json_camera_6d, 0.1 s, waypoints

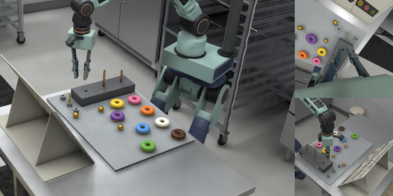R -261 -97 1934, -9 85 53, -98 -17 11, 26. Base. Camera 1098, 9 -85 -52
{"arm": {"position": [-0.261, -0.097, 1.934], "rotation": [-0.177, 0.507, -0.843, -0.980, -0.166, 0.106], "gripper": 0.026}, "base": [0.000, 0.000, 0.000]}

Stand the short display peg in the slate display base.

{"arm": {"position": [-0.298, -0.064, 1.922], "rotation": [-0.185, 0.498, -0.847, -0.978, -0.174, 0.111], "gripper": 0.026}, "base": [0.000, 0.000, 0.000]}
